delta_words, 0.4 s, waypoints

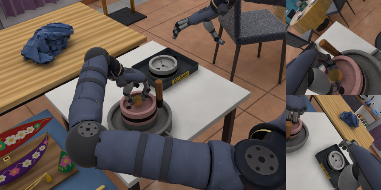R 150 544 910, 0 100 0, -93 0 38, 96, tips 15 -36 107, 21 129 107, 4 130 108, -13 131 104, -31 125 84. L -69 651 750, 0 100 1, -85 1 -53, 26, tips 15 -26 124, 24 -66 125, 6 -66 125, -10 -42 56, -22 -42 51. Camera 785, -5 65 76, 100 8 0

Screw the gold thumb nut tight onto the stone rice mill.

R right 0t500500500i499500499m500500500r500499501l500500500 L right 0 tipaway 0 open 7t500504500i500496500m500496500r500501500l500500500
